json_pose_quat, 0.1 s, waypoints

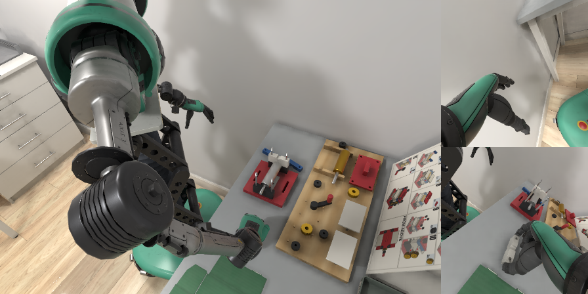R 210 -367 811, -12 9 -99, 60 80 0, 45, tips 15 5 125, 15 86 125, 6 44 73, -10 40 65, -22 39 59. L 185 246 744, 0 0 -100, -100 0 0, 96, tips 15 12 123, 21 -106 124, 4 -106 125, -13 -107 122, -28 -104 102. Base. Camera 126 -722 1579, 10 69 -72, 97 -24 -9
{"right": {"position": [0.210, -0.367, 0.811], "rotation": [0.070, -0.316, -0.946, -0.022], "gripper": 0.045, "thumb": [0.015, 0.005, 0.125], "index": [0.015, 0.086, 0.125], "middle": [0.006, 0.044, 0.073], "ring": [-0.010, 0.040, 0.065], "little": [-0.022, 0.039, 0.059]}, "left": {"position": [0.185, 0.246, 0.744], "rotation": [0.001, -0.707, 0.708, 0.000], "gripper": 0.096, "thumb": [0.015, 0.012, 0.123], "index": [0.021, -0.106, 0.124], "middle": [0.004, -0.106, 0.125], "ring": [-0.013, -0.107, 0.122], "little": [-0.028, -0.104, 0.102]}, "base": [0.000, 0.000, 0.000]}

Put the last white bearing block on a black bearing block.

{"right": {"position": [0.215, -0.360, 0.845], "rotation": [0.067, -0.356, -0.932, -0.024], "gripper": 0.030, "thumb": [0.016, 0.023, 0.124], "index": [0.016, 0.069, 0.124], "middle": [0.006, 0.044, 0.069], "ring": [-0.010, 0.040, 0.061], "little": [-0.020, 0.040, 0.056]}, "left": {"position": [0.185, 0.247, 0.744], "rotation": [0.000, -0.707, 0.707, 0.000]}}
